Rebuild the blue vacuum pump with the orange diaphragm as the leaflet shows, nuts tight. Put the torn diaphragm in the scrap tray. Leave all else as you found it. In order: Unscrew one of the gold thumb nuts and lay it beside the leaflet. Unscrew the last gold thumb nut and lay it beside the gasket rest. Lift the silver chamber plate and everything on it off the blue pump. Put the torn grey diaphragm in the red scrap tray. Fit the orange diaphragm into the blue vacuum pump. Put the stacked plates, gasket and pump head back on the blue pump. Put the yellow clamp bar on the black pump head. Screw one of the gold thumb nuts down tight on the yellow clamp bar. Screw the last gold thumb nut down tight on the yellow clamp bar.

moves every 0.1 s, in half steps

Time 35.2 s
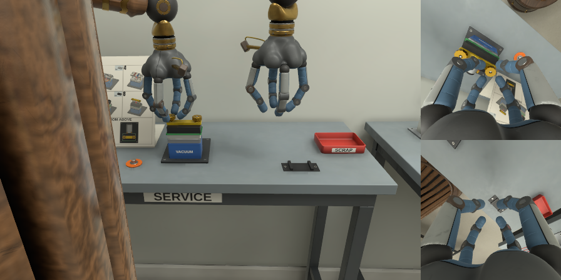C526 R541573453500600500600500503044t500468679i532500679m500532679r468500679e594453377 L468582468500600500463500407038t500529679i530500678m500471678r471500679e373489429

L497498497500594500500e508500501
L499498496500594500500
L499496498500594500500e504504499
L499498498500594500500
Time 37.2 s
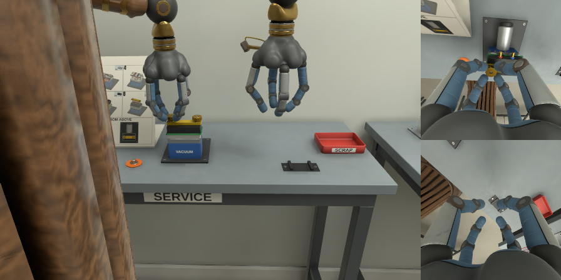C526 R541573453500600500600500503044t500468679i532500679m500532679r468500679e594453377 L468582468500600500575500566026t500523679i523499679m500477679r477500679e373490429

L497498497500566500500t500494497i491501495m500509496r509500495
Lt500487492i480501489m500519489r519499488
L497498497500504500500t500482488i472501482m500527483r526499483
Lt500486491i478501487m500520488r520499488
Lt500489494i482501490m500516491r516499491
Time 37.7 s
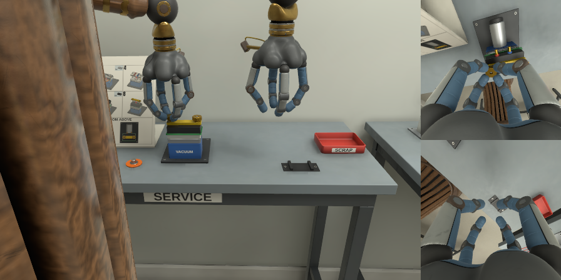C526 R541573453500600500600500503044t500468679i532500679m500532679r468500679e594453377 L468583468500600500587500549022t500521677i521499678m500480677r479500677e373491429

L499496496502472499500e506496500
L499496496502432499500m501516491
L497496497500410500500t500487493i481500489m500518490r517500490e508502501
L499496498500406500500t500485492i478500487m500520488r520500488
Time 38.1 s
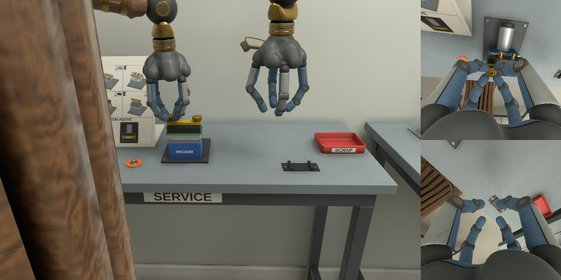C526 R541573453500600500600500503044t500468679i532500679m500532679r468500679e594453377 L468583467500600500559500581022t500522678i521500678m500480677r479500678e373490429

L499496498500406500500t500483490i475500485m500523486r523500486e511502501
L497496497500404500500t500483490i474500484m500524485r524500485
L497496497500404500500e504502499
L497496497500406500500
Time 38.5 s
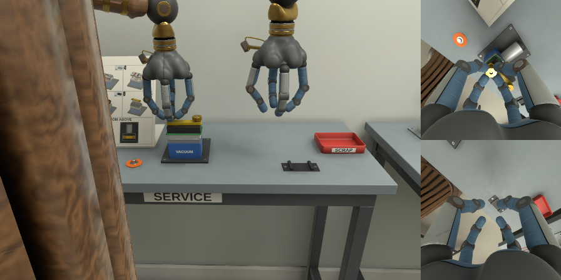C526 R541573453500600500600500503044t500468679i532500679m500532679r468500679e594453377 L468583467500600500490500600022t500521678i520500678m500480677r479500677e373490429

L497496497500406500500e508498501
L497496497500406500500
L497496497500406500500
L496496498500406500500e508504501
